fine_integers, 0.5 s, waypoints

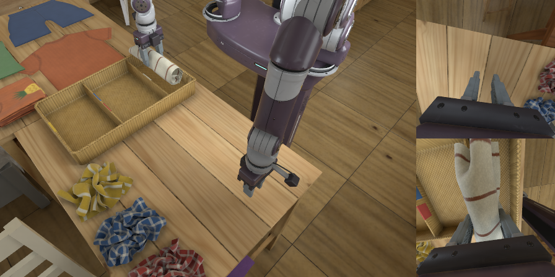R 278 -333 166, 0 0 -100, -100 -2 0, 56. L 399 277 122, 0 0 -100, 100 0 0, 28. Base. Camera 743 462 831, -42 -44 -79, -72 69 -1
27823,-33311,16587,-22411,22008,84,5620,39874,27719,12182,22230,22165,72,2824,0,0,0

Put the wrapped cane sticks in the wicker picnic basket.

25511,-37494,15969,-22200,22216,-8,4885,39873,27723,12233,22224,22159,70,2824,16,0,0
